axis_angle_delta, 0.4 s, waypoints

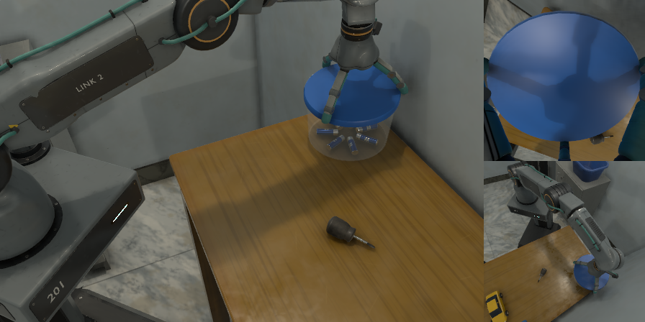R 484 566 121, 0 7 -100, 73 -68 -5, 142, tips 0 -106 129, 93 54 131, -93 54 131. Camera 647 -263 703, -35 65 -68, 91 41 -7

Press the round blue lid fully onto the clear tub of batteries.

position: 0.0 0.3 -0.3; rotation: -0.02 0.09 -1.00 12.0; thumb: -0.1 0.2 0.2; index: -0.2 -0.1 0.2; middle: 0.3 -0.2 0.3
